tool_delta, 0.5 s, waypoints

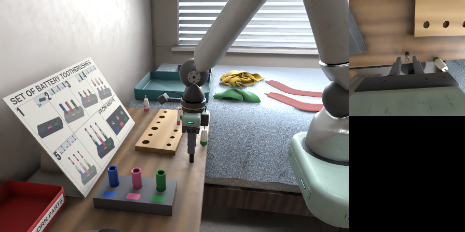R 50 409 652, 0 100 0, 16 0 99, 30. Base. Camera 467, 0 43 90, 100 1 0

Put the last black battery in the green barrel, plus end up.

R500500504500500500470 B500500500
